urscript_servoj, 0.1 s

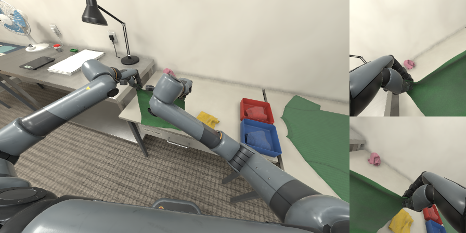R joints 45 8 -49 103 -14 -110 70, 572 19 1048, 27 -10 -96, 90 -32 29, 0, tips 16 36 125, 24 50 125, 6 48 125, -14 43 56. L joints 24 70 -23 119 52 -49 39, 623 247 1049, 25 -20 -95, -94 21 -29, 0, tips 15 -38 124, 24 -50 125, 6 -50 125, -14 -43 56. Torso joints 672. Base. Head 6 50. Camera 127 8 1422, 64 7 -77, 10 -99 0
servoj([0.7779, 0.1382, -0.8558, 1.7903, -0.2466, -1.9123, 1.2266]) # right
rq_move(255) # right
set_thumb([0.016, 0.036, 0.125]) # right
set_index([0.024, 0.050, 0.125]) # right
set_middle([0.006, 0.048, 0.125]) # right
set_ring([-0.014, 0.043, 0.056]) # right
servoj([0.4106, 1.2289, -0.4003, 2.0741, 0.9046, -0.8514, 0.6750]) # left
rq_move(255) # left
set_thumb([0.015, -0.038, 0.124]) # left
set_index([0.024, -0.050, 0.125]) # left
set_middle([0.006, -0.050, 0.125]) # left
set_ring([-0.014, -0.043, 0.056]) # left
set_torso([0.672])
set_base([0.000, 0.000, 0.0000])
set_head([0.1038, 0.8742])

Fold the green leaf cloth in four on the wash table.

servoj([0.7907, 0.1507, -0.8485, 1.7448, -0.2291, -1.8644, 1.2369]) # right
set_thumb([0.019, 0.059, 0.116]) # right
set_index([0.023, 0.039, 0.120]) # right
set_middle([0.006, 0.039, 0.120]) # right
set_ring([-0.013, 0.042, 0.056]) # right
servoj([0.4626, 1.1834, -0.4437, 2.0124, 0.8897, -0.8487, 0.6536]) # left
set_thumb([0.019, -0.061, 0.116]) # left
set_index([0.023, -0.038, 0.120]) # left
set_middle([0.006, -0.040, 0.119]) # left
set_ring([-0.013, -0.043, 0.056]) # left
set_base([0.000, 0.000, -0.0003])
